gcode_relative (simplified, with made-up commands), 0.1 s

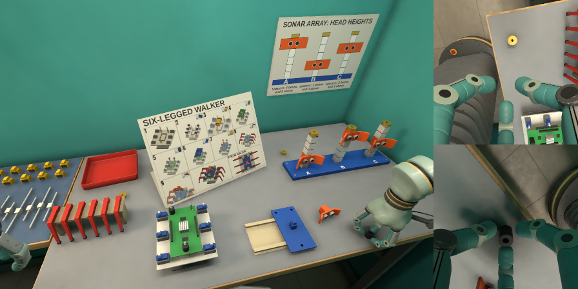R 326 -530 19, 0 0 -100, -34 94 0, 25, tips 0 -20 147, 18 10 146, -18 10 146. L 344 292 225, 0 0 -100, 94 33 0, 26, tips 0 20 146, 18 -11 147, -18 -10 147. Base. Head -13 38. Camera 108 -21 605, 77 -18 -62, -23 -97 0

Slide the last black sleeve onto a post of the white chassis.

T1 G91 G1 X0.0 Y0.0 Z0.0 A0.0 B0.0 C0.0 S17.4
T1 M100 (thumb) 0.0 0.9 0.0
T2 G91 G1 X0.0 Y0.0 Z0.0 A0.0 B0.0 C0.0 S25.3
